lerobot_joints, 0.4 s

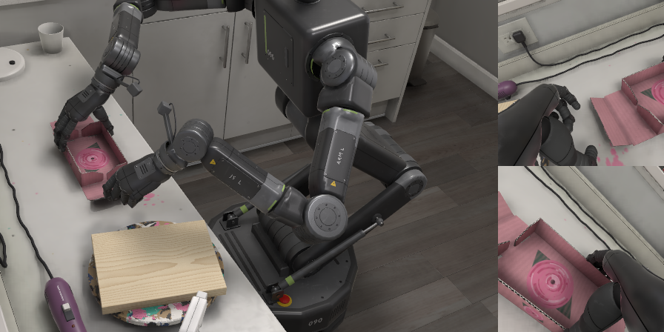R joints 88 29 -87 98 47 -70 64, 577 -57 790, 1 0 -100, 98 19 1, 96, tips 16 -15 121, 21 110 120, 4 108 124, -13 106 122, -28 102 104. L joints 47 43 -31 113 46 -77 53, 545 184 814, 3 -37 -93, -100 -7 0, 42, tips 17 -10 117, 16 -88 120, 5 -46 92, -10 -40 66, -21 -39 60. Torso joints 180. Base. Camera 847 1210 1775, -39 -67 -63, -90 42 10
{"right_j1.pos": 88.0, "right_j2.pos": 29.5, "right_j3.pos": -86.6, "right_j4.pos": 98.5, "right_j5.pos": 46.6, "right_j6.pos": -70.3, "right_j7.pos": 63.7, "right_grip.pos": 100, "right_thumb_x.pos": 15.6, "right_thumb_y.pos": -15.3, "right_thumb_z.pos": 121.2, "right_index_x.pos": 20.5, "right_index_y.pos": 110.4, "right_index_z.pos": 120.4, "right_middle_x.pos": 3.6, "right_middle_y.pos": 107.6, "right_middle_z.pos": 124.3, "right_ring_x.pos": -12.5, "right_ring_y.pos": 105.6, "right_ring_z.pos": 121.8, "right_little_x.pos": -28.3, "right_little_y.pos": 102.1, "right_little_z.pos": 103.5, "left_j1.pos": 46.5, "left_j2.pos": 42.6, "left_j3.pos": -30.8, "left_j4.pos": 113.0, "left_j5.pos": 45.6, "left_j6.pos": -76.8, "left_j7.pos": 52.7, "left_grip.pos": 44, "left_thumb_x.pos": 17.1, "left_thumb_y.pos": -10.1, "left_thumb_z.pos": 116.5, "left_index_x.pos": 16.4, "left_index_y.pos": -88.4, "left_index_z.pos": 120.1, "left_middle_x.pos": 5.4, "left_middle_y.pos": -46.0, "left_middle_z.pos": 92.4, "left_ring_x.pos": -10.2, "left_ring_y.pos": -40.2, "left_ring_z.pos": 66.2, "left_little_x.pos": -21.4, "left_little_y.pos": -39.2, "left_little_z.pos": 59.9, "t1.pos": 180.3, "forward.pos": 0.0, "left.pos": 0.0, "turn_left.pos": 0.0}

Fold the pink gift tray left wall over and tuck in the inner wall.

{"right_j1.pos": 87.9, "right_j2.pos": 29.3, "right_j3.pos": -86.8, "right_j4.pos": 98.2, "right_j5.pos": 46.8, "right_j6.pos": -70.3, "right_j7.pos": 63.6, "right_grip.pos": 98, "right_thumb_x.pos": 13.0, "right_thumb_y.pos": -1.1, "right_thumb_z.pos": 124.2, "right_index_x.pos": 20.9, "right_index_y.pos": 98.0, "right_index_z.pos": 124.2, "right_middle_x.pos": 3.9, "right_middle_y.pos": 100.0, "right_middle_z.pos": 125.3, "right_ring_x.pos": -12.2, "right_ring_y.pos": 100.7, "right_ring_z.pos": 123.0, "right_little_x.pos": -28.4, "right_little_y.pos": 100.7, "right_little_z.pos": 104.3, "left_j1.pos": 46.6, "left_j2.pos": 42.6, "left_j3.pos": -30.8, "left_j4.pos": 112.9, "left_j5.pos": 45.6, "left_j6.pos": -76.9, "left_j7.pos": 52.7, "left_grip.pos": 100, "left_thumb_x.pos": 15.1, "left_thumb_y.pos": 11.7, "left_thumb_z.pos": 122.8, "left_index_x.pos": 23.4, "left_index_y.pos": -105.4, "left_index_z.pos": 124.2, "left_middle_x.pos": 6.1, "left_middle_y.pos": -104.7, "left_middle_z.pos": 124.6, "left_ring_x.pos": -9.9, "left_ring_y.pos": -40.3, "left_ring_z.pos": 65.5, "left_little_x.pos": -21.1, "left_little_y.pos": -39.1, "left_little_z.pos": 60.1, "t1.pos": 180.1, "forward.pos": 0.0, "left.pos": 0.0, "turn_left.pos": 0.0}
